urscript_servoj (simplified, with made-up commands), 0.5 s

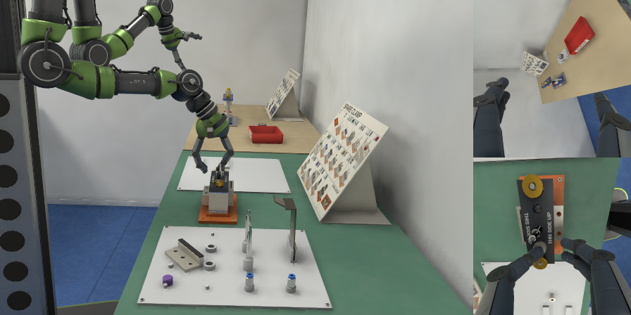R joints -14 -16 103 -21 -50 -147, 417 -170 916, 2 0 -100, -98 20 -2, 26, tips 0 -22 145, 12 21 147, -12 21 146. L joints 35 -4 130 0 -106 0, 468 491 1189, 71 50 -50, -41 -28 -87, 126, tips 0 75 145, 12 -74 147, -12 -74 147. Torso joints 825. Base. Camera 160 -1295 1282, 27 92 -28, 96 -27 4
right: servoj([-0.2393, -0.2825, 1.7912, -0.3682, -0.8717, -2.5584])
right: rq_move(202)
right: set_thumb([0.000, -0.022, 0.145])
right: set_index([0.012, 0.021, 0.147])
right: set_middle([-0.012, 0.021, 0.146])
left: servoj([0.6060, -0.0642, 2.2625, -0.0021, -1.8440, 0.0022])
left: rq_move(0)
left: set_thumb([0.000, 0.075, 0.145])
left: set_index([0.012, -0.074, 0.147])
left: set_middle([-0.012, -0.074, 0.147])
set_torso([0.825])
set_base([0.000, 0.000, 0.0000])

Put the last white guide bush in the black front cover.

right: servoj([-0.2347, -0.2840, 1.8384, -0.3388, -0.9296, -2.5934])
right: rq_move(200)
right: set_thumb([0.000, -0.023, 0.145])
right: set_index([0.012, 0.020, 0.147])
left: servoj([0.6065, -0.0640, 2.2642, -0.0019, -1.8453, 0.0019])
set_base([0.000, 0.000, -0.0002])
